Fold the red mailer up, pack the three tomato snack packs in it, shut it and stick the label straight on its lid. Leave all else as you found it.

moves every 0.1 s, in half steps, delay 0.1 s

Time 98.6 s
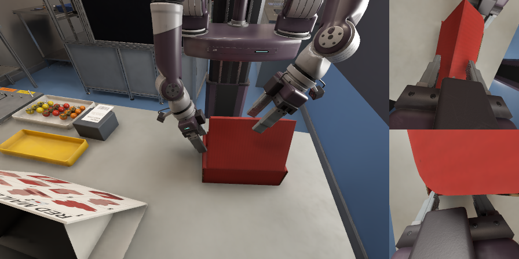C543 R508611353542591498495500400070e488494378 L540579342452588501500500600056e580474383

Re501508490 L502568543
L501570533500504500512
L499568518
L499560504500500500507
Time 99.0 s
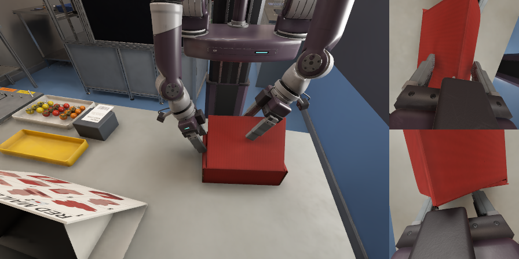C543 R507611353542591498495500400070e487494377 L541593351452588503506500600079e578482382

L500550500
L500536498e494526485
L500526502e493518491
L499520506500500498508e494514499
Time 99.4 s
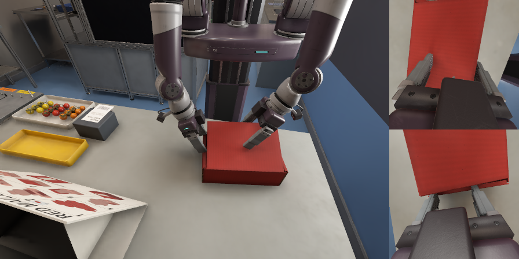C543 R507612353542591497495500400070e487494377 L541602351452588502506500600087e578490379

L500518514e496510501
R502510502 L501512522
R502500502 L501516524
R502488502 L501520524
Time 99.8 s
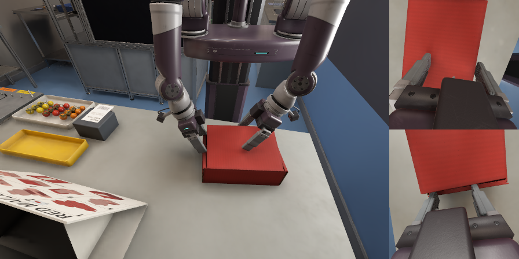C543 R507612353541591498495500400070e487494377 L541606354452588502506501600094e577491380

R504486503 L500520516
R503492505 L501516510
L501512506
R500498502
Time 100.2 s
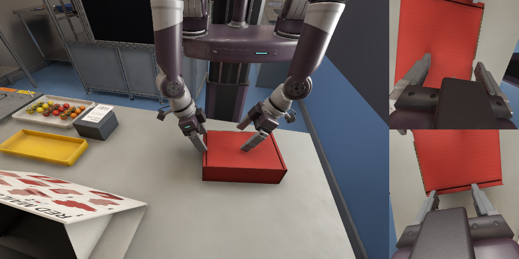C543 R508610353541591498495500400070e488492378 L541610356452588502506501600094e577495381

L499486504
L501470504
L500474502
L500490502
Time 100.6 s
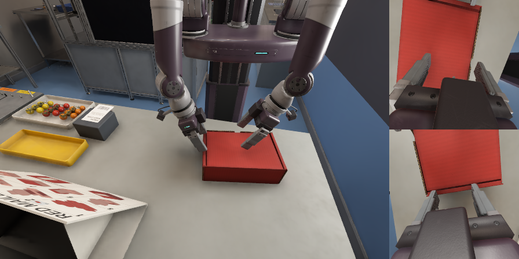C543 R508610353541591498495500400070e488492378 L541606357453588502506500600094e577492382

hold
hold
hold
hold
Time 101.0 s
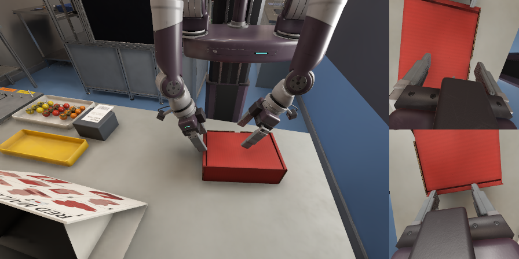C543 R508610353541591498495500400070e488492378 L541606357453588503506500600094e577491382

L501498504
hold
hold
hold
R511450520500500500466 L502476500500500500460
